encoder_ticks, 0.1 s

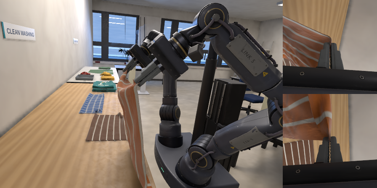R joints -39 -2 17 84 -35 74 134, 378 -44 1214, 67 25 -70, 72 0 69, 3. L joints -56 -20 -21 78 -32 84 -76, 374 275 1233, 68 -20 -71, 72 0 69, 2. Torso joints 377. Base. Camera 461 694 1318, -21 -94 -28, -98 20 7
1608,2028,2237,3001,1653,2895,3575,3,1409,1820,1812,2936,1683,3009,1188,2,377,0,0,2048

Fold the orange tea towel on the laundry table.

1635,2053,2210,3012,1677,2853,3548,0,1382,1848,1725,2951,1707,2964,1166,0,377,0,0,2048
